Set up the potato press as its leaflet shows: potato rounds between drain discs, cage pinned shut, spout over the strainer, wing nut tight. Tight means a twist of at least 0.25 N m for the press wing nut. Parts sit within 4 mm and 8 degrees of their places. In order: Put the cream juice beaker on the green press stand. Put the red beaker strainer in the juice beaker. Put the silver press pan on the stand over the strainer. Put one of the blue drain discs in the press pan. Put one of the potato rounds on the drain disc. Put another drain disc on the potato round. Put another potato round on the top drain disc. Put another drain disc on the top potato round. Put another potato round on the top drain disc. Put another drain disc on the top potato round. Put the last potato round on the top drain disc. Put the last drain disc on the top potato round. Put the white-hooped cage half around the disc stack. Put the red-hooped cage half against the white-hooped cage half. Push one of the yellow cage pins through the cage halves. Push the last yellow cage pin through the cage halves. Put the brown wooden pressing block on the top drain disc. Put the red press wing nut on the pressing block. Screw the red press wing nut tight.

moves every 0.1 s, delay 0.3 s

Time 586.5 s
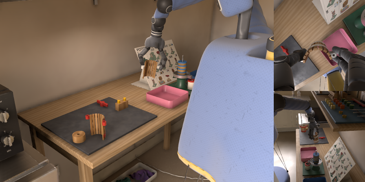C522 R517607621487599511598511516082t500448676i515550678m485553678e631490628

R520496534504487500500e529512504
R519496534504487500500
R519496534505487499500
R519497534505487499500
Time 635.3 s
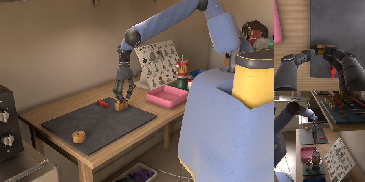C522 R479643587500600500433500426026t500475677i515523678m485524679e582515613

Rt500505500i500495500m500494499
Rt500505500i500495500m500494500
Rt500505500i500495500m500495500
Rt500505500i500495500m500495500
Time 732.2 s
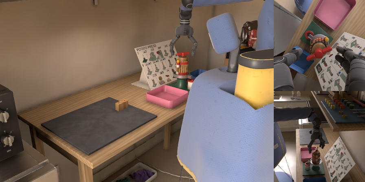C522 R569599668500600500400500508110t500433677i515565678m485565678e673504624

R500498498500452500500e497492488
R500498498501452500500e497491487
R500499499501451500500e496491488
R499499500500451500500e495491488
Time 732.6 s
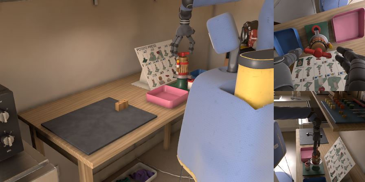C522 R569600668500600499419500441110t500433677i515565678m485565678e671500619

R499499499500451500500e494492487
R500499498500452500500e495492486
R500498498500452500500e495492486
R499498498500451500500e494491485
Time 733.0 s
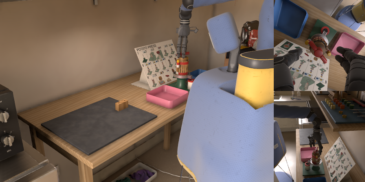C522 R569600668501600500477500403110t500433677i515565678m485565678e669496613

R500499499500451500500
R500498499500451500500e497495491
R500498498500451501500e500499498
R500499499500451501500e502501502
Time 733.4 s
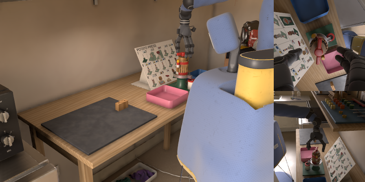C522 R569600668501600500546500411110t500433677i515565678m485565678e666492606

R500499499500452500500e501501503
R499499499501452500500e500501503
R499499499501451500500e500502503
R500499499500451500500e501502503
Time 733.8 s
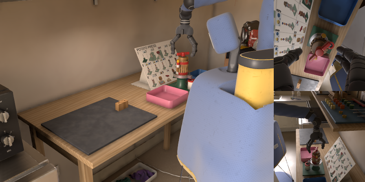C522 R570600668500600500593500462110t500433677i515565678m485565678e665491603

R500499498500451500500e501502503
R500499498500451500500e500501502
R499499498500451500500e500501502
R499498499500454500500e502504508
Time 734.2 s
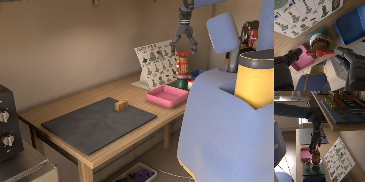C522 R569600668500600500595500531110t500433677i515565678m485565678e665491604

R499498499500460500500e507510518
R499499499500467500500e510514525
R499500499500473500500e510516526
R499499498500481500500e507513521
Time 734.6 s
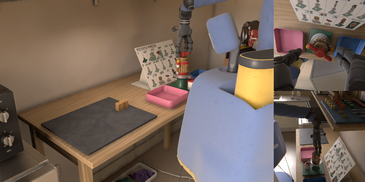C522 R569599668500600500554500584110t500433677i515565678m485565678e666491604

R499498498500488499500e504509515
R499498498500493499500e501505509
hold
R499499498500499500500
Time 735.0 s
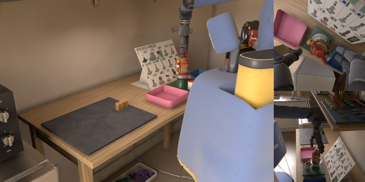C522 R569600668499600500522500598110t500433677i515565678m485565678e670497613

hold
hold
R500498499
hold
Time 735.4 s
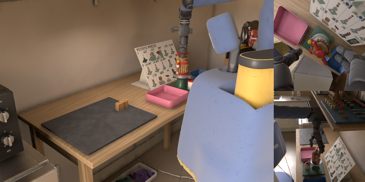C522 R569600668500600500517500599110t500433677i515565678m485565678e670498615

Rt500506500i500495500m500495500
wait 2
Ri500495500m500495500
Ri500495500m500495500
Rt500501500i500495500m500495500
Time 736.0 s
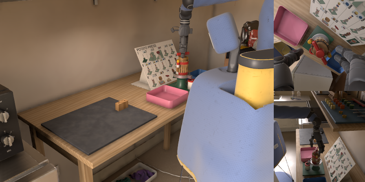C522 R569600668500600500517500599100t500438677i515561678m485561678e670498615

Rt500503500i500495500m500495500
Rt500504500i500495500m500495500
Rt500504500i500495500m500495500
Rt500503500i500495500m500495500
Rt500503500i500495500m500495500
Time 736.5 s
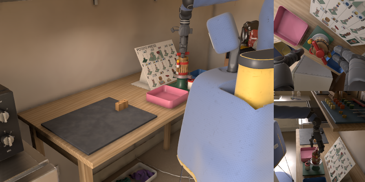C522 R569600668500600500517500599094t500440677i515556678m485556678e670498615

Rt500503500i500495500m500495500
Rt500504500i500495500m500495500
Rt500505500i500495500m500495500
Rt500505500i500495500m500495500
